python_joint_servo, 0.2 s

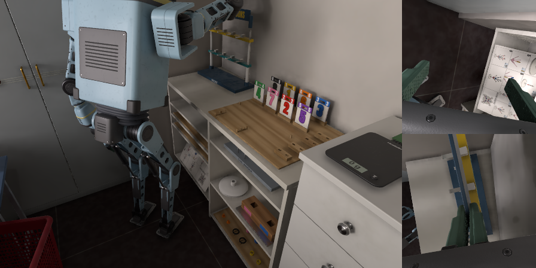R joints 112 17 -52 42 75 -104 -36, 662 -206 1200, 16 30 -94, 87 -50 -1, 4. L joints 1 26 -48 46 -137 -22 -115, 132 298 441, 55 -22 -80, 66 -48 58, 110. Torso joints 474. Base. Camera -882 -819 1435, 74 39 -55, 45 -89 -3
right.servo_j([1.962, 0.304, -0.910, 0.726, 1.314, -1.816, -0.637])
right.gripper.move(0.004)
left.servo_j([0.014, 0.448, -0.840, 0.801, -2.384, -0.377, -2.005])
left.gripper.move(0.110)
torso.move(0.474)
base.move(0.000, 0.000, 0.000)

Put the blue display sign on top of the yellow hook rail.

right.servo_j([1.936, 0.332, -0.903, 0.789, 1.315, -1.808, -0.615])
right.gripper.move(0.000)
left.servo_j([0.013, 0.448, -0.838, 0.803, -2.384, -0.376, -2.007])
